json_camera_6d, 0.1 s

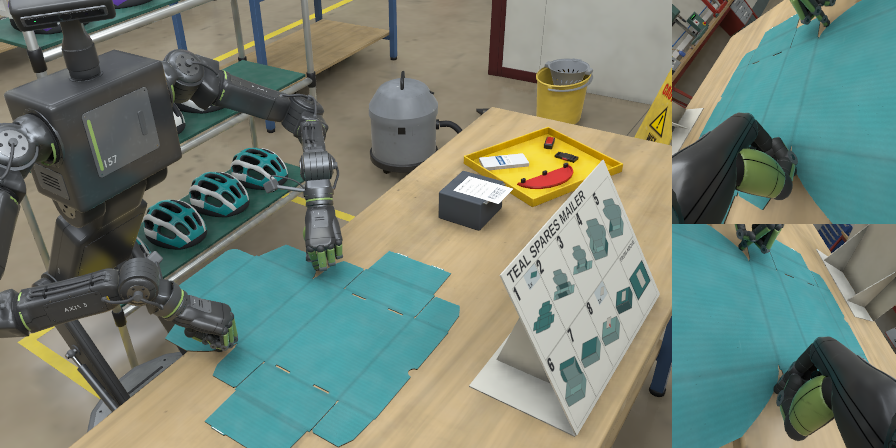R -223 235 1311, 7 83 55, 97 -18 14, 0, tips 21 44 81, 17 47 124, 6 43 75, -10 40 66, -22 38 59. L -38 98 1501, 7 84 55, -5 -54 84, 0, tips 31 -56 81, 19 -37 120, 6 -44 75, -10 -40 66, -22 -38 59. Base. Camera 1768, -7 -83 -55
{"right": {"position": [-0.223, 0.235, 1.311], "rotation": [-0.211, -0.524, 0.825, 0.975, -0.176, 0.137], "gripper": 0.000, "thumb": [0.021, 0.044, 0.081], "index": [0.017, 0.047, 0.124], "middle": [0.006, 0.043, 0.075], "ring": [-0.010, 0.040, 0.066], "little": [-0.022, 0.038, 0.059]}, "left": {"position": [-0.038, 0.098, 1.501], "rotation": [-0.996, 0.087, -0.003, -0.050, -0.543, 0.838], "gripper": 0.000, "thumb": [0.031, -0.056, 0.081], "index": [0.019, -0.037, 0.120], "middle": [0.006, -0.044, 0.075], "ring": [-0.010, -0.040, 0.066], "little": [-0.022, -0.038, 0.059]}, "base": [0.000, 0.000, 0.000]}

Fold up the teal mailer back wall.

{"right": {"position": [-0.252, 0.234, 1.319], "rotation": [-0.245, -0.526, 0.815, 0.967, -0.194, 0.166], "gripper": 0.000, "thumb": [0.021, 0.044, 0.080], "index": [0.017, 0.048, 0.124], "middle": [0.006, 0.043, 0.074], "ring": [-0.010, 0.040, 0.067], "little": [-0.022, 0.038, 0.060]}, "left": {"position": [-0.067, 0.101, 1.511], "rotation": [-0.997, 0.070, 0.018, -0.024, -0.552, 0.833], "gripper": 0.000, "thumb": [0.024, -0.048, 0.081], "index": [0.015, -0.057, 0.127], "middle": [0.006, -0.044, 0.075], "ring": [-0.010, -0.040, 0.066], "little": [-0.022, -0.038, 0.060]}, "base": [0.000, 0.000, 0.000]}
